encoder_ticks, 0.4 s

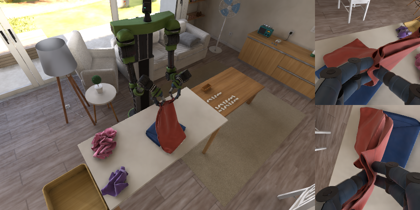R joints 3 18 134 35 -94 158, 557 -178 1156, 35 22 -91, -70 -58 -41, 0, tips 0 -2 144, 12 14 145, -12 14 146. L joints -9 7 128 65 -88 87, 533 -33 1133, 61 -51 -61, -44 -85 27, 0, tips 0 16 143, 12 0 145, -12 2 145. Torso joints 656. Base. Camera 1282 -689 2140, -56 36 -75, 50 87 5
2085,2248,3570,2446,983,3843,0,0,-2,144,12,14,145,-12,14,146,1946,2124,3508,2785,1046,3039,0,0,16,143,12,0,145,-12,2,145,656,0,0,2048

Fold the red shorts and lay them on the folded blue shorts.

2108,2195,3614,2474,966,3839,0,0,25,124,12,-9,134,-12,-10,134,1924,2053,3553,2771,1072,3023,0,0,-13,127,12,21,132,-12,25,130,656,0,0,2048
